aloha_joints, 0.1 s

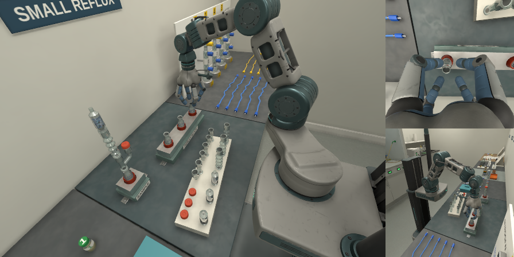R joints 60 -47 28 91 0 62 -60, 553 -242 154, 0 0 -100, 69 73 0, 46, tips 0 -33 158, 33 0 158, 0 33 158, -33 0 158. Torso joints 592. Base. Camera 193 390 604, 38 -65 -66, -89 -45 -7
[1.053, -0.821, 0.482, 1.581, 0.003, 1.082, -1.051, 0.29, 0.000, -0.033, 0.158, 0.033, 0.000, 0.158, 0.000, 0.033, 0.158, -0.033, 0.000, 0.158, 0.592, 0.000, 0.000, 0.000]

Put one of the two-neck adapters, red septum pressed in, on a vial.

[1.078, -0.936, 0.366, 1.752, 0.002, 1.027, -1.073, 0.30, 0.000, -0.033, 0.158, 0.034, 0.000, 0.158, 0.000, 0.032, 0.157, -0.033, 0.000, 0.158, 0.592, 0.000, 0.000, 0.000]
